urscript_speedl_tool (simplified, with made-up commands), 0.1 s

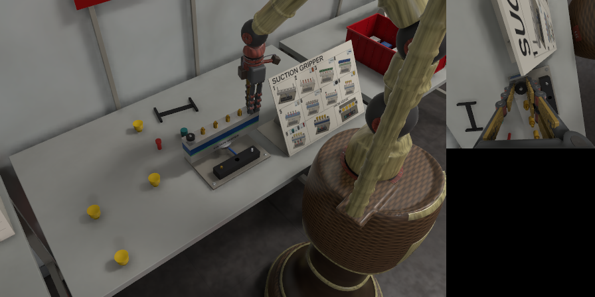R 92 850 1024, 1 100 1, 37 0 -93, 27. Base. Camera 1018, -1 72 69, 100 1 0

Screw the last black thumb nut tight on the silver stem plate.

speedl(in_tool([0.000, 0.000, 0.000, 0.00, 0.01, 2.11]), a=5)
rq_move(210)
set_base([0.000, 0.000, 0.00])
